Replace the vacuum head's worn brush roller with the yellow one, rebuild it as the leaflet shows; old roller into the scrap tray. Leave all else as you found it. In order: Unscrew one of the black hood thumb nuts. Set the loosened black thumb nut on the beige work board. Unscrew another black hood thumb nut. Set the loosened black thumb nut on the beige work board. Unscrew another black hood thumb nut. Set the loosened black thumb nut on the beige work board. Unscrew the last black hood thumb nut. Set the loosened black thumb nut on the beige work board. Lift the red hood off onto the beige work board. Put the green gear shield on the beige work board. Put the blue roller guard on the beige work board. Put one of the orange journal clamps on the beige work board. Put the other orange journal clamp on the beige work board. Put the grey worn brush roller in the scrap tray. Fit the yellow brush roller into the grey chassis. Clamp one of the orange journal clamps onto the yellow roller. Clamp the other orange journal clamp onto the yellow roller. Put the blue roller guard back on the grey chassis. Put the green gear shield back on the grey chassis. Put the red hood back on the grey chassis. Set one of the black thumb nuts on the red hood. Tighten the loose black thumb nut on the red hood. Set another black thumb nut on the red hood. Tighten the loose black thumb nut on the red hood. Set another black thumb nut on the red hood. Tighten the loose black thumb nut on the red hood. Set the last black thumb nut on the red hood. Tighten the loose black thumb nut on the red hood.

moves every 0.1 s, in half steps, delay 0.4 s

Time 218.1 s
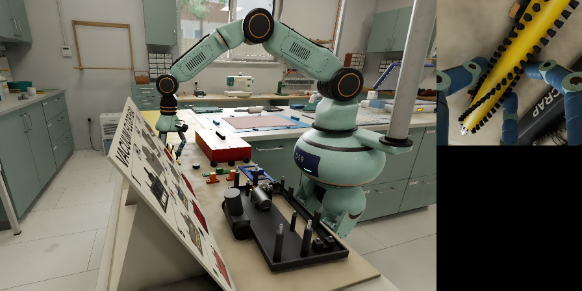C519 R454576456497600499405497470043t500466650i523515649m477515648e529467462

R497496499
R497492499
R497490499
R499486498
R500478500
R502454499
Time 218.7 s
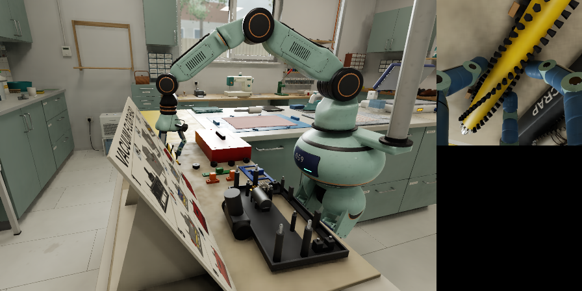C519 R454575456497600499405497470043t500467650i523515649m477515649e529467463

R502438499
R502456499
R500482500
hold
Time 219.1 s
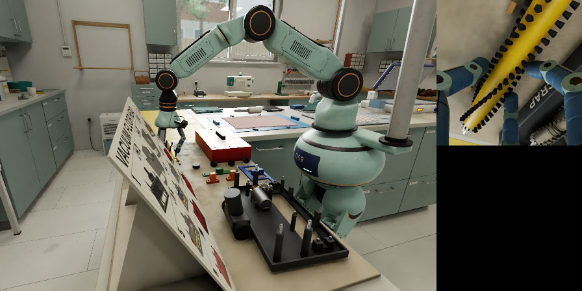C519 R454568455497600499405496470043t500467649i523516649m477516649e531464463

hold
R555488491500502500500
R609478480
R634468467500502500500
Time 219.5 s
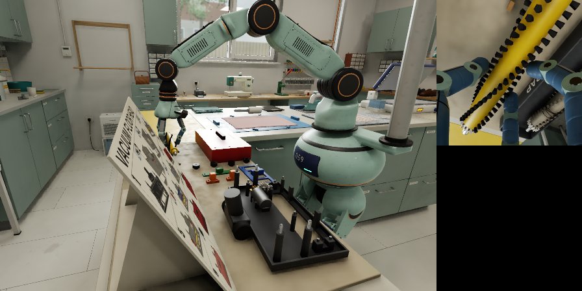C519 R454564455497600499405497470043t500467649i523516649m477516649e533461463

R630468454
R619470442501502497500
R613472433501504497500
R608474422
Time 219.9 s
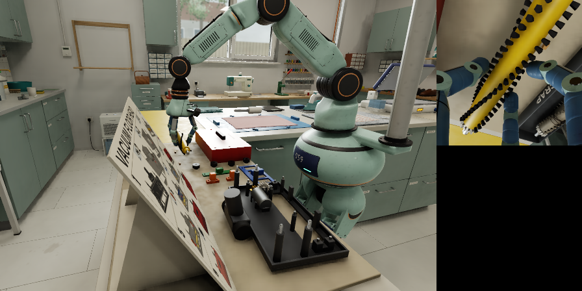C519 R473560451496600499404496472043t500468649i523516649m477516649e544446461

R601476412499502498500
R595478402499502498500
R588480396499502498500
R586484388499502498500
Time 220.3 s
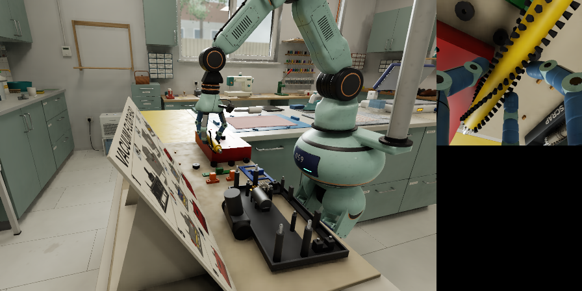C519 R500554435496600500404496474043t500468649i523516649m477516649e561433456

R583488390499502498500
R577492386499502498500
R573498383499502498500
R565506380
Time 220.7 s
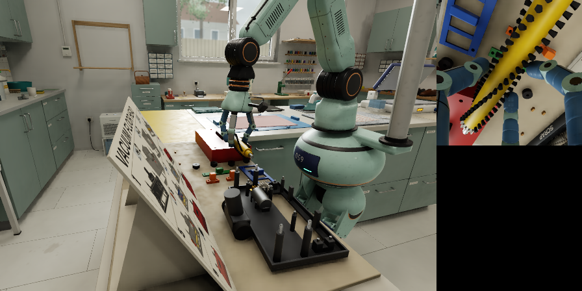C519 R519550412496600500403496475043t500468649i523516649m477516649e573428449

R558514378497502499500
R552526375
R543536383499502498500
R525544423
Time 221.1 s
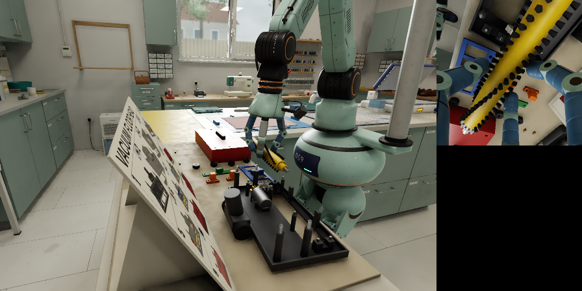C519 R534550388496600501403496477043t500468649i524516649m477516649e577429440

R508546473
R501542497
R501536502
R501524497498500501500
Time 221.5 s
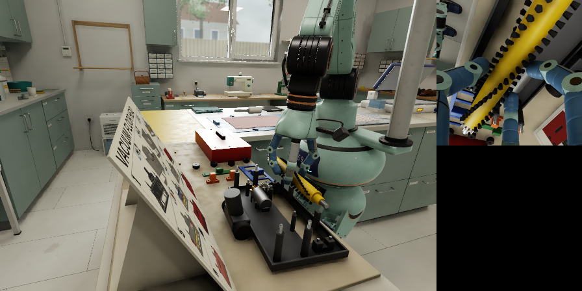C519 R541557369497600501403497478043t500468649i524516649m477516649e576437425

R501516497
hold
hold
hold
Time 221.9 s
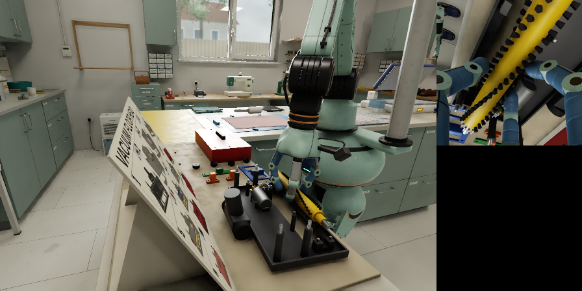C519 R542565368497600500403497478043t500468649i524516649m477516649e574441421

R501508497
R502518495
R500520496
R499518498
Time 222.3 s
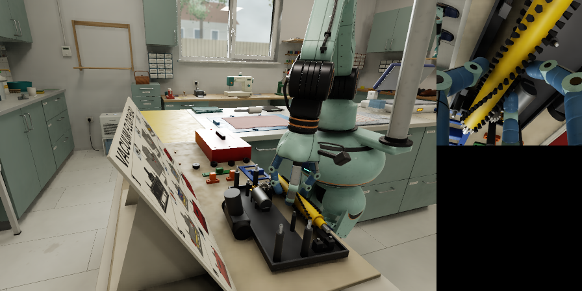C519 R542566368497600500403497478043t500468649i524516649m477516649e574441421

R498516501
R501514502
R501514502
R500514500
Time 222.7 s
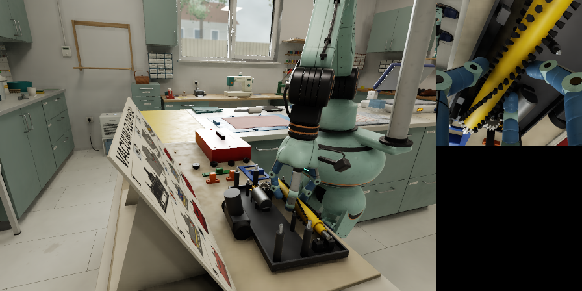C519 R542570367497600500403497478043t500468649i524516649m477516649e573443419

R500512500
R502510499
hold
hold
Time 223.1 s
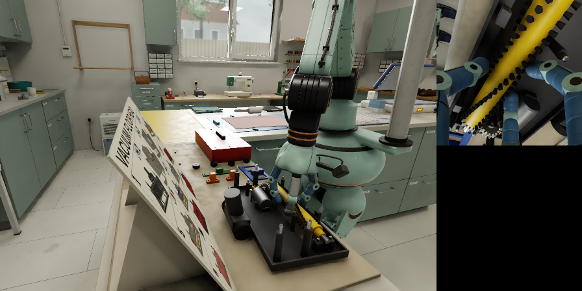C519 R542573367497600500403497478043t500468649i523516649m477516649e572445417

hold
R502500499
R502490499
R501462497
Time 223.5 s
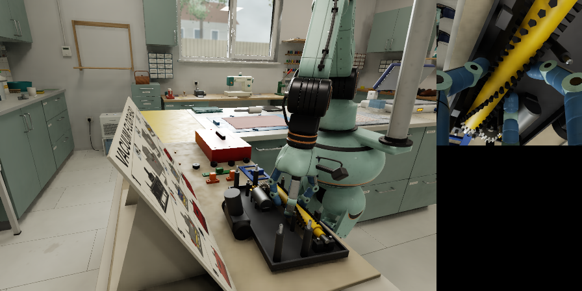C519 R542574368497600500403497478043t500468649i523516649m477516649e572445417

R501438497
R502456499
R500488500
R498504501
R498504501
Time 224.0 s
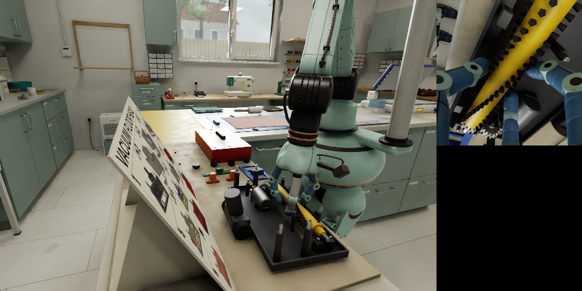C519 R542567367497600500403497478043t500468649i523516649m477516649e574442420

R498502501
hold
hold
hold
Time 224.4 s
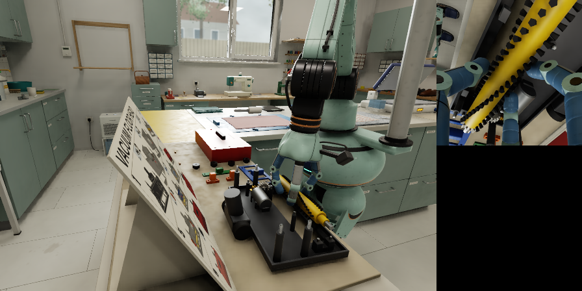C519 R542566367497600500403497478043t500468649i523516649m477516649e574441421

R502510499503502501500
R502520499508502503500
R502522499
R499520498
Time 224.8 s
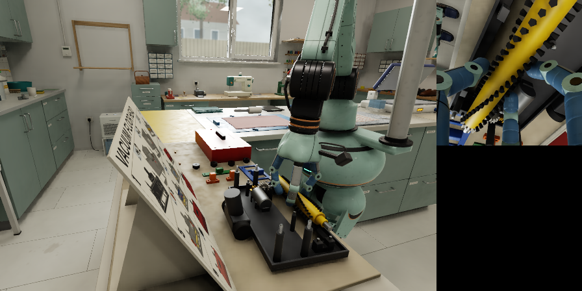C519 R542566367497600500403497478043t500468649i523516649m477516649e574441420

R500516500
R501516502
R500514500
R500512500
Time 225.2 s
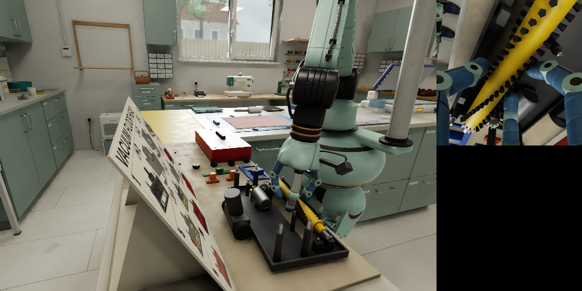C519 R542570367495600503402496479043t500468649i523516649m477516649e573444417

R500510500
R500508500
R500508500
hold
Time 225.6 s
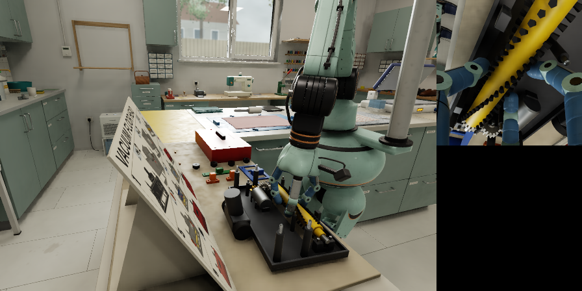C519 R542574367495600503402496479043t500468649i523516649m477516649e573446416

hold
hold
R500500500
R500488500
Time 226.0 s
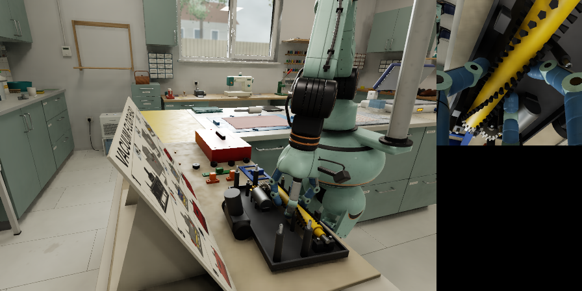C519 R542574367495600503402496479043t500468649i523516649m477516649e572446416

R501462502
R502440504
R502458504
R500490500
R499506498
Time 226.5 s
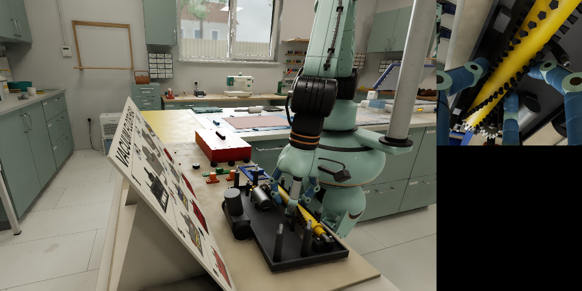C519 R542569367495600503402496479043t500468649i524516649m477516649e573444417

hold
R500502500
hold
hold
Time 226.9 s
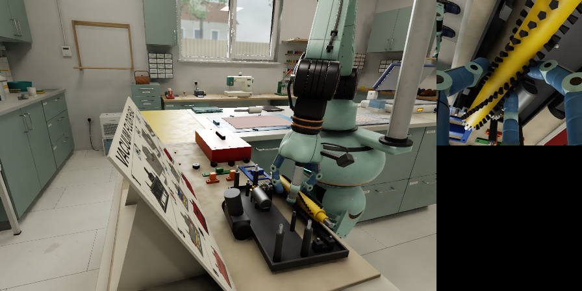C519 R542566367495600503402496479043t500468649i524516649m477516649e575442419

hold
R499512498507500501500
R500522496513500501500
R499524494510500502500
R499518498
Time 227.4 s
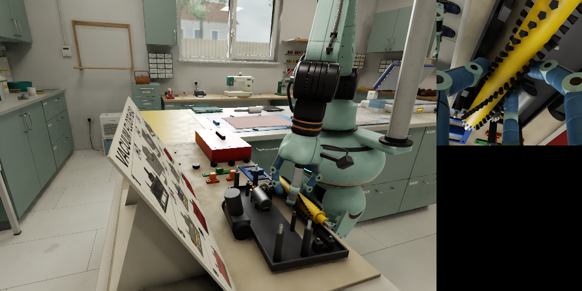C519 R542566367495600503402496479043t500468649i524516649m477516649e575442419

R498516501
R498516501
R500516500
R500512500
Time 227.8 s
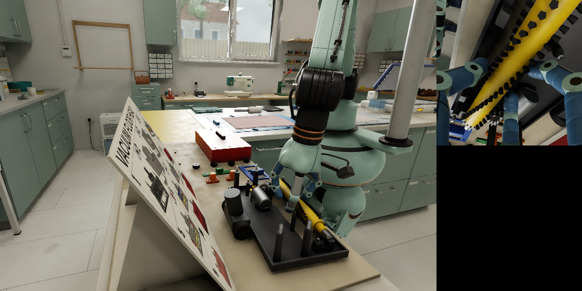C519 R542571367494599510402496478043t500468649i524516649m477516649e574446415

R502512499
R502512499
Ri502496500
hold
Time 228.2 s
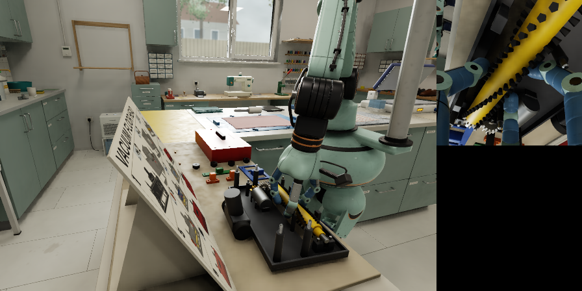C519 R542574367494599509402496479043t500469649i523516649m477516649e573448414

Ri503497500
Rm500495499
hold
R501498497
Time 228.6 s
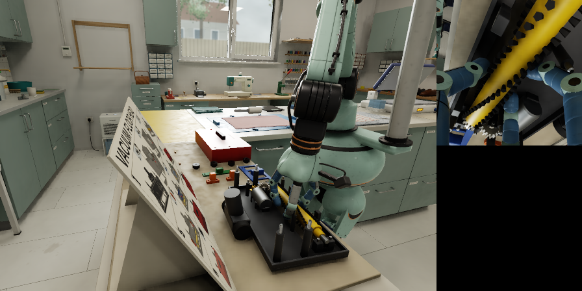C519 R542575367494599509402496479041t500469649i521515648m477516649e572448413

R501488497
R500460496
R499440494
R500456496i500496499
R500488500i498495499
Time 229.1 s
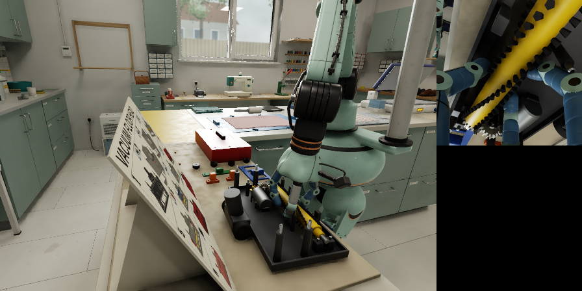C519 R542573367494599510402496479043t500469649i523516649m476516648e573448414

R500504500m501495499
R500506500
hold
hold
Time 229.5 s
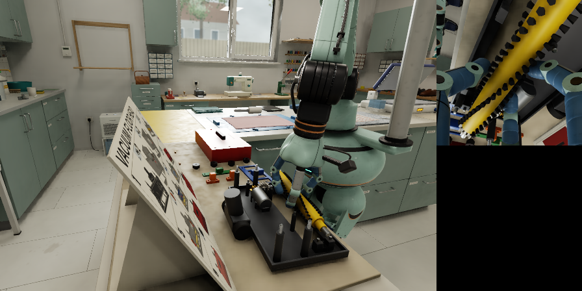C519 R542566367494599510402496478043t500469649i524516649m476516648e575444417

hold
R500512500494498496500
R502524499488498492500
R502526499490498493500
R501518497
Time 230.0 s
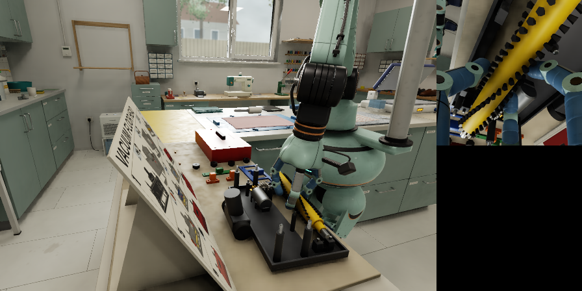C519 R542567367494599510402496478043t500469649i524516649m477516648e575444416

R502516499
R502516499
R502516499
R502514499
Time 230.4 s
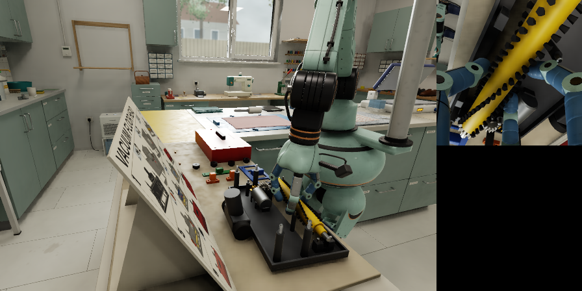C519 R542572366498600504403499477042t500469649i523516649m476516648e572446416

R502514499t500507498i503496500m501496499
R501512497
R501510497
Ri505497501m499496500
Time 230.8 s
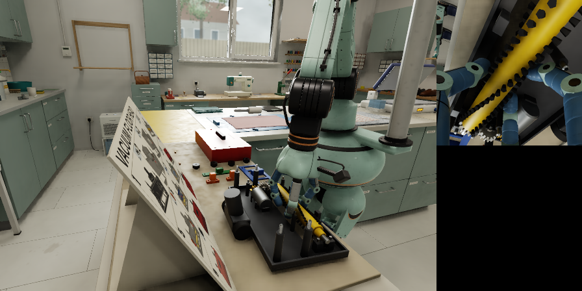C519 R542575367498600503403499477041t500469649i520516648m476516648e571447415

hold
hold
R502502499
R502500499
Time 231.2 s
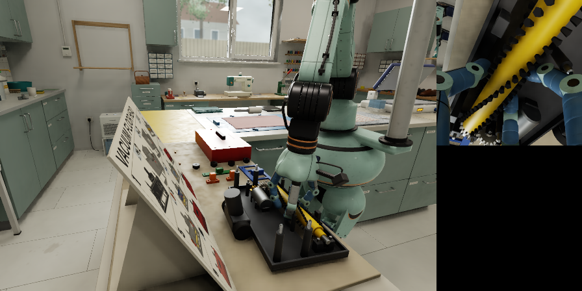C519 R542576367498600502402499478039t500470649i519516648m477515648e571448415

R502500499
R501500502
R503502501
R502504499
hold
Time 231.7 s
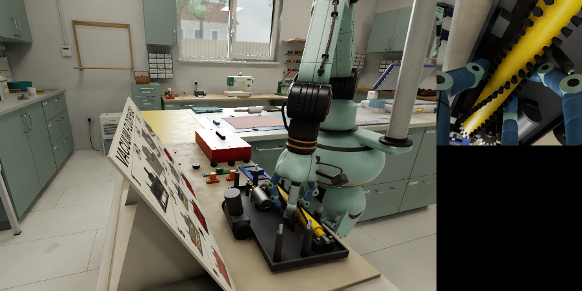C519 R542576367498600503403499478040t500471649i520516648m476515648e571448415

hold
R502500499
R500498500
R500498500i503498500
R500498500
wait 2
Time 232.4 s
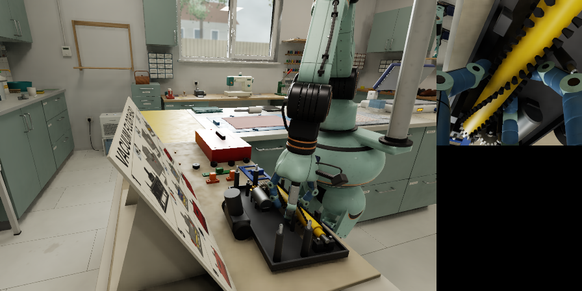C519 R542576367498600503403499477040t500471649i521515649m476516648e571448415

Rt500491499i503502500m494501499
Rt500493498i504502500m494500498
Ri505503500m494499498
Rt500491499i506502500m495499498
Rt500492501i506501501m499498499
Ri506500501m501497499
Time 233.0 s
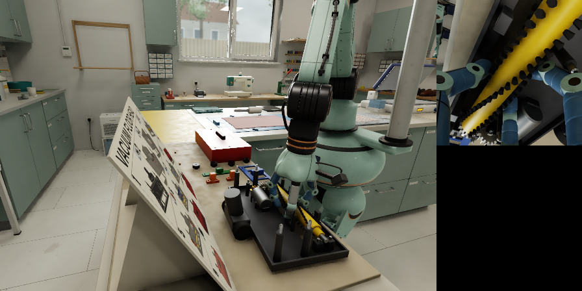C519 R542576367498600504403499477045t500467648i522516649m473516648e571448415

Rt500492502i506498502m504497500
Rt500491503i504496502m506498501
Rt500490502i502495501m506500501
Rt500488502i499494500m506500501
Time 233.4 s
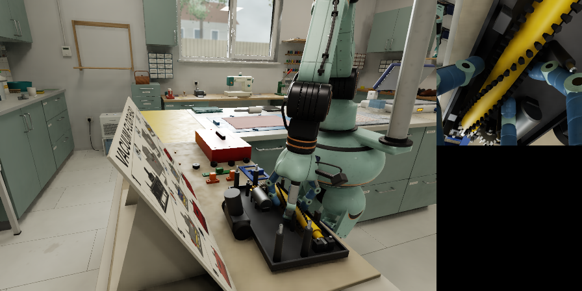C519 R541576367498600503403499477052t500461647i524518649m471515646e571448415

Rt500487501i497495499m502501501
hold
Rt500498499i498504498m496500499
R503502501t500498498i499507498m496500499
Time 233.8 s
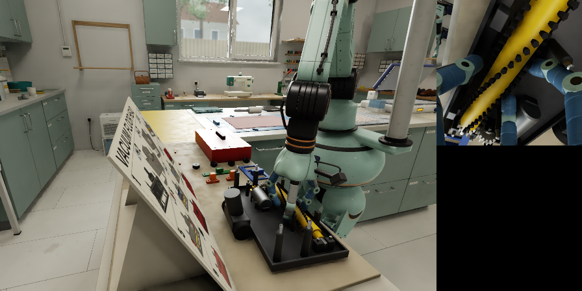C519 R541575367498600503403499478049t500460648i525515650m477514647e571447415

R500498500t500497498i500509498
R498486501t500495499i501502500
R498474501t500494501i501498501
R498464501t500501501i501495500
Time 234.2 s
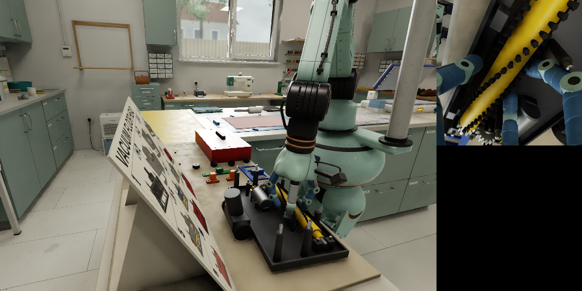C519 R541575367498600504403499477050t500460647i523518648m475515647e571448415

R500458500t500504500i501496499
R500450500t500506500i502497499
R501446502t500504500i502499499
R501466502t500503500
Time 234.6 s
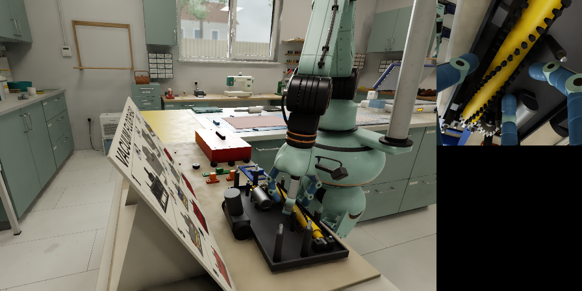C519 R541570367498600504403499477054t500455647i524518648m474515647e572445417

R500490500
hold
hold
R474484546t500507500i496497500m504498500
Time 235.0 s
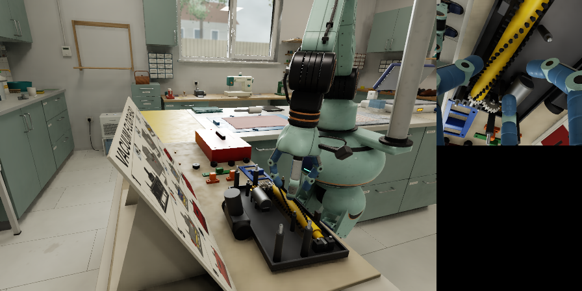C519 R541561368498600503403498477050t500461647i526515647m474515647e575440421

R450468594497498499500t500513500
R440460612t500504500i498499500m502499500
R438464612499498498500t500505498i491495497m509495497
R437484606499496498500t500502500i499499500m501500500
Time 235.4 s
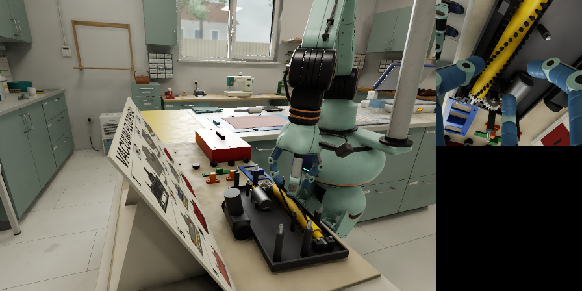C519 R539560371498600504403499477048t500464647i525515647m474515647e574439424

R437508606t500509498i492495497m508496497
R439540605500498500500t500514495i487492493m513493494
R445564594500498500500t500500501i503502501m497501501
R461562565500496500500t500495502
